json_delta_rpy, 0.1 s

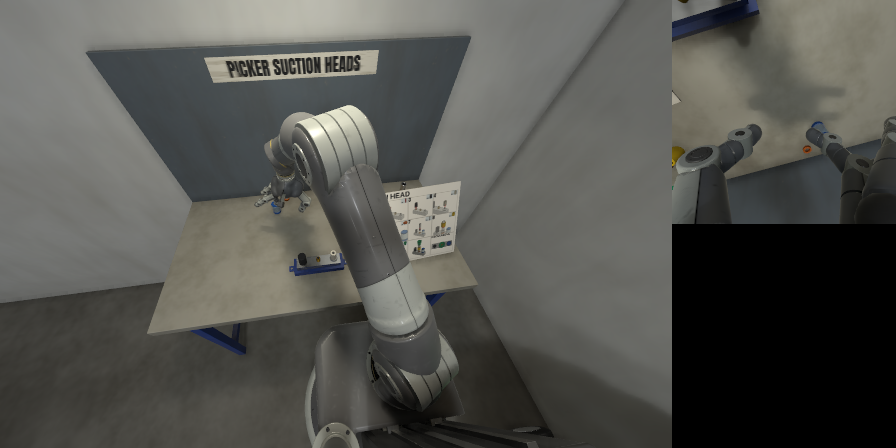R 650 252 158, 15 6 -99, 28 95 10, 60, tips 0 -42 176, 30 125 157, 0 40 178, -30 125 157. Base. Head -7 52. Camera 15 148 819, 62 -8 -78, -12 -99 0

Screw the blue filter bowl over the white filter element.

{"arm": {"position": {"x": 18.4, "y": 13.9, "z": -2.4}, "rotation": {"roll": 0.6, "pitch": 1.1, "yaw": -1.6}}}
